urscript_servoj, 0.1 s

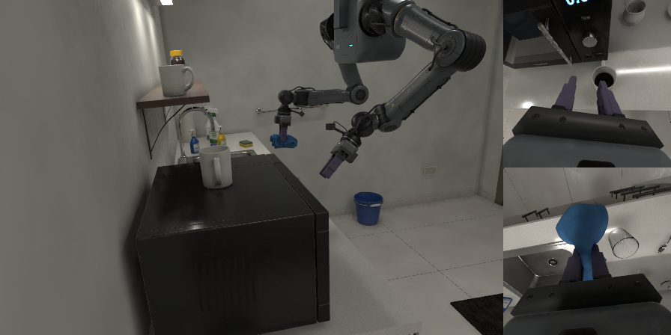R joints -26 -1 1 123 3 -90 -5, 311 -257 1105, 13 0 -99, -1 100 0, 20. L joints -22 71 -52 123 43 -42 -148, 315 375 1120, 70 15 -70, -11 -94 -31, 40. Torso joints 771. Base. Camera 704 1437 1509, -13 -95 -30, -98 15 -8
servoj([-0.4478, -0.0110, 0.0216, 2.1520, 0.0503, -1.5734, -0.0866]) # right
rq_move(201) # right
servoj([-0.3795, 1.2478, -0.9013, 2.1440, 0.7525, -0.7309, -2.5796]) # left
rq_move(147) # left
set_torso([0.771])
set_base([0.000, 0.000, 0.0000])

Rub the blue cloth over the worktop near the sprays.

servoj([-0.4469, -0.0169, 0.0256, 2.1522, 0.0482, -1.5744, -0.0940]) # right
rq_move(223) # right
servoj([-0.3792, 1.2471, -0.9013, 2.1436, 0.7534, -0.7309, -2.5806]) # left
set_base([0.004, -0.066, 0.0000])
